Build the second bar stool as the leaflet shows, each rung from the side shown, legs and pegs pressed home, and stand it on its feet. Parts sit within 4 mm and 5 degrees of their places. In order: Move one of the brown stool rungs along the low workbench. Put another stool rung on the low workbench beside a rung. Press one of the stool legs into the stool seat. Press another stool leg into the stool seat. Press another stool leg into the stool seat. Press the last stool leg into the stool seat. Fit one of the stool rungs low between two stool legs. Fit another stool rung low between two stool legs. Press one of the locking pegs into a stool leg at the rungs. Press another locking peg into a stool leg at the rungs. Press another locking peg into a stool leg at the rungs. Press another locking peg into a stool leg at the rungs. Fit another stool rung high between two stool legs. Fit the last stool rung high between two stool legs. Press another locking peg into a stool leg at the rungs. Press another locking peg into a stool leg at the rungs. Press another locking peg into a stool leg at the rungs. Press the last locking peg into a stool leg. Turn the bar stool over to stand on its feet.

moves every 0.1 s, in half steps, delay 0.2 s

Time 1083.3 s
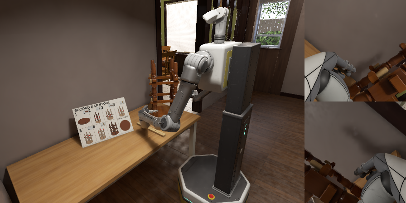C523 R551669682432500427427500568104t509490633i524608636m507612636r488613631e654621654 L491669614565500576576500435103t509510633i525388635m506387635r489387632e521639492

hold
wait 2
L497498497
L496498496
hold
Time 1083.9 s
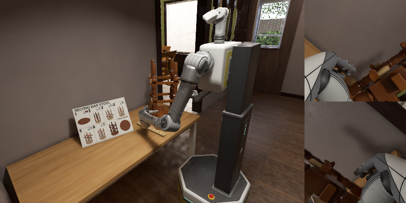C523 R551669682432500427427500568104t509490633i524608636m507612636r488613631e654621654 L490670614565501576576500435103t509510633i525388635m506387635r489387632e521639492

hold
hold
R496498496500496500500 L504500504501504499500
R491500492500492500500 L511500512501508499500
R482500489500488500500 L514498522500512500500
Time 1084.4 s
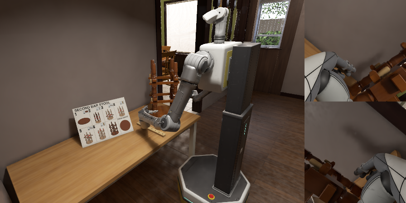C523 R551669682433500426426500567104t509490633i524608636m507612636r488613631e653621654 L490670614566500575575500434103t509511633i525388635m506387635r489387632e521639492

R477500486501484501500 L515494526500514500500
R476500481501480501500 L518494529500518500500
R474500477501478501500 L521496527500520500500
R479498476500478500500 L520496525501522501500
